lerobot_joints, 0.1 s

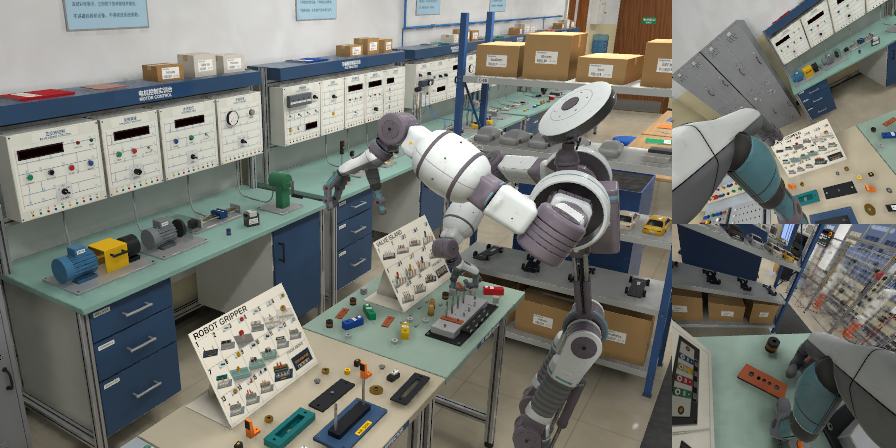R joints 90 49 -126 112 82 -88 -145, 400 -333 5, 7 -9 -99, -82 -57 0, 22, tips 24 29 133, 25 88 135, 9 54 93. L joints 24 100 14 101 97 -80 13, 530 597 644, 0 0 -100, -100 0 0, 119, tips 21 14 152, 30 -130 154, 6 -130 154. Torso joints 558. Base. Camera -56 2101 1169, 37 -86 -34, -92 -40 0
{"right_j1.pos": 90.0, "right_j2.pos": 49.1, "right_j3.pos": -125.8, "right_j4.pos": 112.3, "right_j5.pos": 81.8, "right_j6.pos": -87.6, "right_j7.pos": -144.7, "right_grip.pos": 18, "right_thumb_x.pos": 23.8, "right_thumb_y.pos": 28.9, "right_thumb_z.pos": 132.8, "right_index_x.pos": 25.0, "right_index_y.pos": 88.2, "right_index_z.pos": 134.8, "right_middle_x.pos": 8.6, "right_middle_y.pos": 54.4, "right_middle_z.pos": 92.7, "left_j1.pos": 24.2, "left_j2.pos": 99.6, "left_j3.pos": 13.7, "left_j4.pos": 100.7, "left_j5.pos": 97.1, "left_j6.pos": -79.7, "left_j7.pos": 12.9, "left_grip.pos": 100, "left_thumb_x.pos": 21.4, "left_thumb_y.pos": 13.5, "left_thumb_z.pos": 151.9, "left_index_x.pos": 29.9, "left_index_y.pos": -129.6, "left_index_z.pos": 153.6, "left_middle_x.pos": 5.7, "left_middle_y.pos": -130.1, "left_middle_z.pos": 154.5, "t1.pos": 557.8, "forward.pos": 0.0, "left.pos": 0.0, "turn_left.pos": 0.0}

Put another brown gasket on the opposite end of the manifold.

{"right_j1.pos": 89.6, "right_j2.pos": 48.9, "right_j3.pos": -125.8, "right_j4.pos": 111.9, "right_j5.pos": 81.6, "right_j6.pos": -87.4, "right_j7.pos": -144.8, "right_grip.pos": 19, "right_thumb_x.pos": 23.7, "right_thumb_y.pos": 28.7, "right_thumb_z.pos": 132.8, "right_index_x.pos": 24.6, "right_index_y.pos": 88.3, "right_index_z.pos": 134.8, "right_middle_x.pos": 8.6, "right_middle_y.pos": 54.1, "right_middle_z.pos": 92.5, "left_j1.pos": 24.2, "left_j2.pos": 99.6, "left_j3.pos": 13.7, "left_j4.pos": 100.7, "left_j5.pos": 97.1, "left_j6.pos": -79.7, "left_j7.pos": 12.9, "left_grip.pos": 100, "left_thumb_x.pos": 21.4, "left_thumb_y.pos": 13.5, "left_thumb_z.pos": 151.9, "left_index_x.pos": 29.9, "left_index_y.pos": -129.6, "left_index_z.pos": 153.6, "left_middle_x.pos": 5.7, "left_middle_y.pos": -130.1, "left_middle_z.pos": 154.5, "t1.pos": 557.7, "forward.pos": -0.1, "left.pos": -0.2, "turn_left.pos": 0.0}
